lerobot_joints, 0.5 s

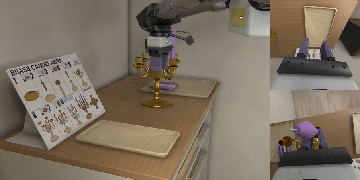R joints 71 43 -82 116 115 -90 -89, 343 -128 1154, -61 21 -76, 32 95 0, 20. L joints 94 54 -110 128 81 -75 -132, 400 227 1132, 1 0 -100, 44 90 0, 38. Torso joints 525. Base. Camera 431 1236 1321, 5 -96 -26, -100 -5 1
{"right_j1.pos": 70.6, "right_j2.pos": 42.5, "right_j3.pos": -82.4, "right_j4.pos": 115.9, "right_j5.pos": 115.2, "right_j6.pos": -90.4, "right_j7.pos": -88.7, "right_grip.pos": 21, "left_j1.pos": 94.1, "left_j2.pos": 54.2, "left_j3.pos": -109.6, "left_j4.pos": 127.8, "left_j5.pos": 81.1, "left_j6.pos": -75.5, "left_j7.pos": -131.6, "left_grip.pos": 41, "t1.pos": 524.5, "forward.pos": 0.0, "left.pos": 0.0, "turn_left.pos": 0.0}

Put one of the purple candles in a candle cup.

{"right_j1.pos": 70.0, "right_j2.pos": 42.6, "right_j3.pos": -82.6, "right_j4.pos": 115.6, "right_j5.pos": 114.5, "right_j6.pos": -90.1, "right_j7.pos": -89.2, "right_grip.pos": 0, "left_j1.pos": 94.0, "left_j2.pos": 54.3, "left_j3.pos": -109.6, "left_j4.pos": 127.8, "left_j5.pos": 81.1, "left_j6.pos": -75.5, "left_j7.pos": -131.6, "left_grip.pos": 41, "t1.pos": 524.6, "forward.pos": 0.0, "left.pos": 0.0, "turn_left.pos": 0.0}
